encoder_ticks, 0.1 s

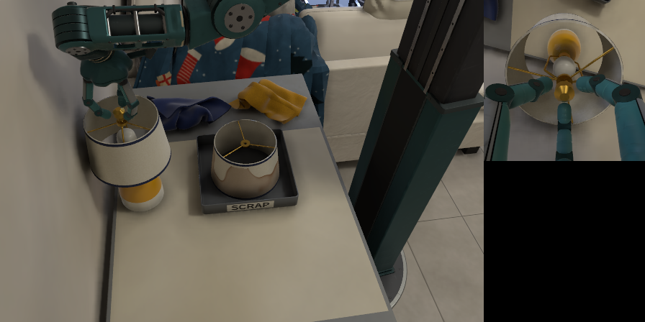R joints 0 53 44 -39 -109 -77, 612 -61 306, 0 0 -100, 37 93 0, 34, tips 0 -25 153, 22 13 153, -22 13 153. Torso joints 844. Base. Camera 544 673 921, -18 -64 -75, -96 27 0
2043,2651,2547,1606,806,1171,34,0,-25,153,22,13,153,-22,13,153,844,0,0,2048

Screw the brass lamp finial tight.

2037,2566,2748,1583,884,891,34,0,-25,153,22,13,153,-22,13,153,844,0,0,2048
